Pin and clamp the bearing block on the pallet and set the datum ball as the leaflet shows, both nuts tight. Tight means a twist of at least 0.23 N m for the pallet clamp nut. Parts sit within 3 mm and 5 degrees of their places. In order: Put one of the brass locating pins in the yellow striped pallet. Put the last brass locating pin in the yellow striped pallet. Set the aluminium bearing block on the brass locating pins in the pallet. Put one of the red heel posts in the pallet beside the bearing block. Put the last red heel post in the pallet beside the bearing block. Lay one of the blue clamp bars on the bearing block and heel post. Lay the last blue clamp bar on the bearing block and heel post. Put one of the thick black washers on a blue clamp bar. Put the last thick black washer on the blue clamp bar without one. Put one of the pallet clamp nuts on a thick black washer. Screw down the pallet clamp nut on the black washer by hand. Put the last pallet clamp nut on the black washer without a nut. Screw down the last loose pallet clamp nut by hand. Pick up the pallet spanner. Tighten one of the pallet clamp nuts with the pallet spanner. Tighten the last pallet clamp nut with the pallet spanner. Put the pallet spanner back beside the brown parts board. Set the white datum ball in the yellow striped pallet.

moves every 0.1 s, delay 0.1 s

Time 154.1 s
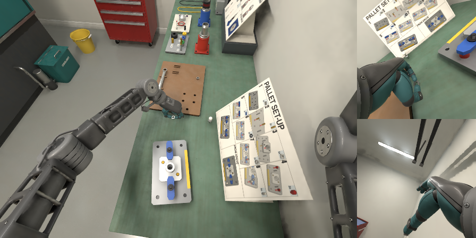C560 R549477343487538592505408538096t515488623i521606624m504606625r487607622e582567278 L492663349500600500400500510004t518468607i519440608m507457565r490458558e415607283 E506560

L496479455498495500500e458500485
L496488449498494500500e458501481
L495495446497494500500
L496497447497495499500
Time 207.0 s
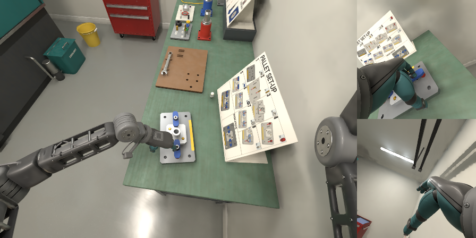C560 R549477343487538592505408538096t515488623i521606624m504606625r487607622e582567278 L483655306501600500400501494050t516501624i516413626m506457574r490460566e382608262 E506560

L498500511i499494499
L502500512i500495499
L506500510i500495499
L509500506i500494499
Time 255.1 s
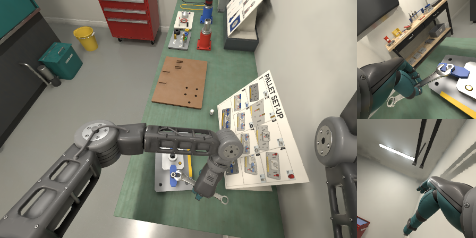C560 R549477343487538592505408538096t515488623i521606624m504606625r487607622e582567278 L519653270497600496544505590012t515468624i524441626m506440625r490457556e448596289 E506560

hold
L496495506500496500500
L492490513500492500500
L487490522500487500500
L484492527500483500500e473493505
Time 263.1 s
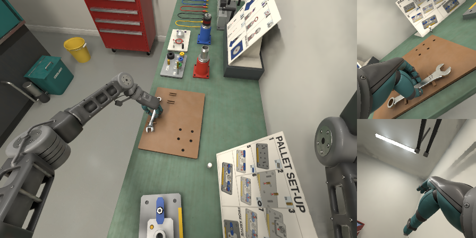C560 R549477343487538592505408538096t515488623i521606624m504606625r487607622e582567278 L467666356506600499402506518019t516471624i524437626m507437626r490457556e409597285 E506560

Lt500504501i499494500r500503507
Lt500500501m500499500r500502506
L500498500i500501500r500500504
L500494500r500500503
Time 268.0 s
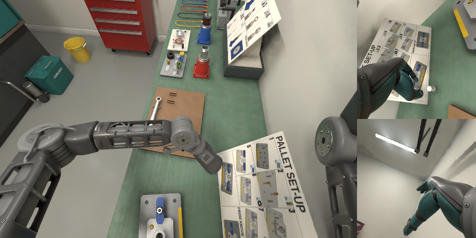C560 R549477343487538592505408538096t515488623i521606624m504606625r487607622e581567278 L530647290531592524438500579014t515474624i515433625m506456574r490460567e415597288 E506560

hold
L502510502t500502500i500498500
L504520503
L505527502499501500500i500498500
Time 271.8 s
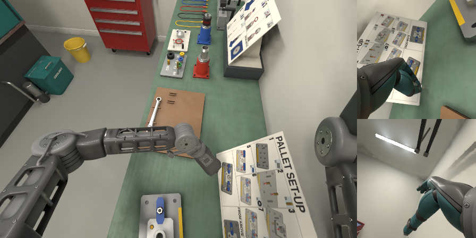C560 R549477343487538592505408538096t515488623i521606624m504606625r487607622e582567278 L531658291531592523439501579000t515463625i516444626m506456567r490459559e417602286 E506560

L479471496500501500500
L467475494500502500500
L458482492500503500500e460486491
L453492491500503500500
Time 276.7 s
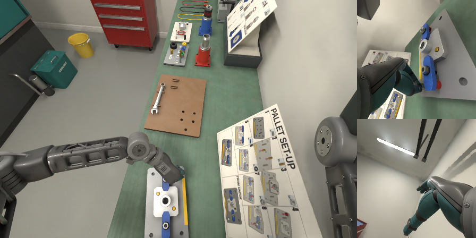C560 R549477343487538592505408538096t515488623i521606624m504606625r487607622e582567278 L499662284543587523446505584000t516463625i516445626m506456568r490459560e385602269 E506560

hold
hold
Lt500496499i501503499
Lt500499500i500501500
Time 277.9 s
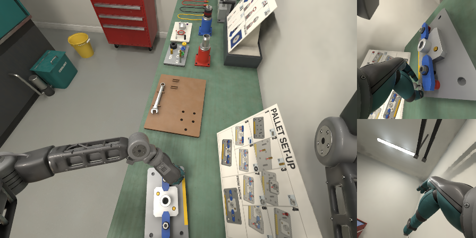C560 R549477343487538592505408538096t515488623i521606624m504606625r487607622e582567278 L499662284543588523446505584017t515476625i515431625m506456571r490460565e385602269 E506560

Lm500500502
L499495499m500500502
L497490499m500500502
L495484499
L493480500500499500500e491487499
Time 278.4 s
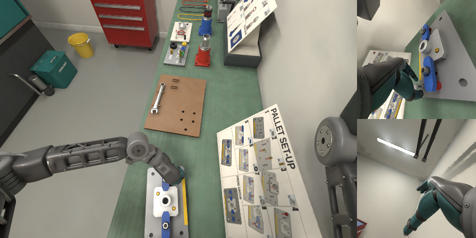C560 R549477343487538592505408538096t515488623i521606624m504606625r487607622e582567278 L498660284543588523446505584016t515475624i516431625m506456574r490460566e383600269 E506560

L485475504499497502500
L476471510498496504500
L467471516497494505500
L462473519496492506500
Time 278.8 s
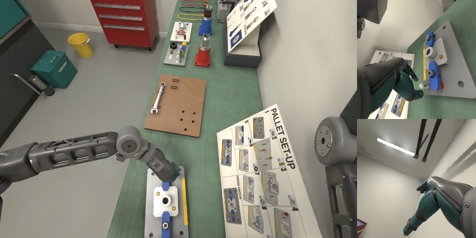C560 R549477343487538592505408538096t515488623i521606624m504606625r487607622e582567278 L490649287539589523442504581016t515475624i516431625m506456574r490460566e377592266 E506560

L457478522495491507500
L455481524494491508500
L455481524494491507500
L457479523494491507500e486480487
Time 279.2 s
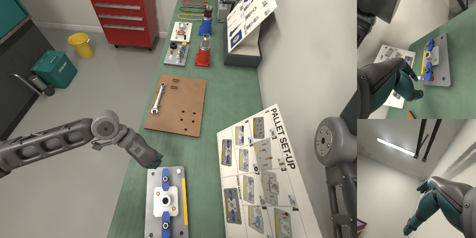C560 R549477343487538592505408538096t515488623i521606624m504606625r487607622e582567278 L472640296527594521431503573016t515475624i516431625m506456574r490460566e369585259 E506560

L461478521495492506500
L465480519496493506500
L471484515496494505500
L478488512497496504500
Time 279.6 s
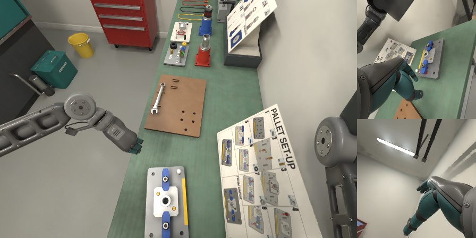C560 R549477343487538592505408538096t515488623i521606624m504606625r487607622e582567278 L455631304517597517423502564016t515475624i516431625m506456574r490460566e365579255 E506560

L488493507498498502500
hold
hold
hold
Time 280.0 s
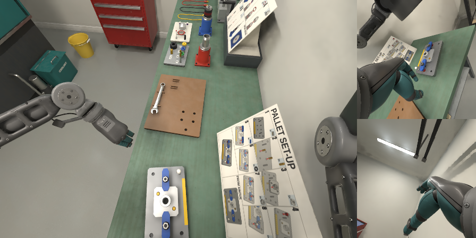C560 R549477343487538592505408538096t515488623i521606624m504606625r487607622e582567278 L451628306514598515422502562016t515475624i516431625m506456574r490460566e365578255 E506560

L500500500
hold
hold
L500500501
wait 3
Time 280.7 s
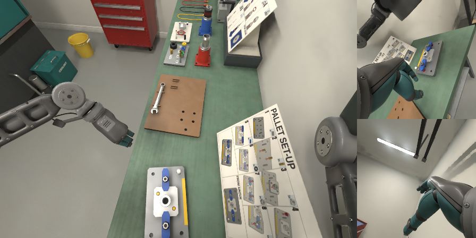C560 R549477343487538592505408538096t515488623i521606624m504606625r487607622e582567278 L451628306514598515422502562016t515475624i516431625m506456574r490460566e365578255 E506560

hold
hold
hold
hold
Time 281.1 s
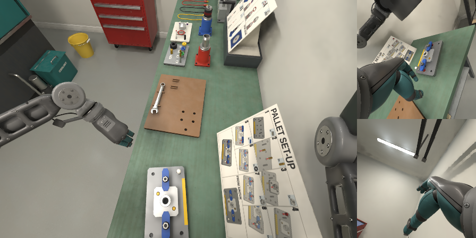C560 R549477343487538592505408538096t515488623i521606624m504606625r487607622e582567278 L451628306514598515422502562016t515475624i516431625m506456574r490460566e365578255 E506560

hold
hold
hold
hold
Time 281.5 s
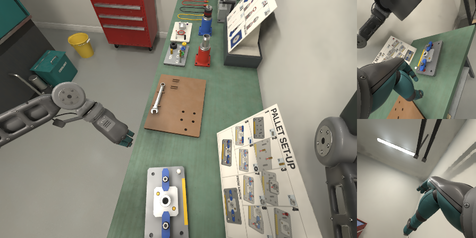C560 R549477343487538592505408538096t515488623i521606624m504606625r487607622e582567278 L451628306514598515422502562016t515475624i516431625m506456574r490460566e365578255 E506560

done
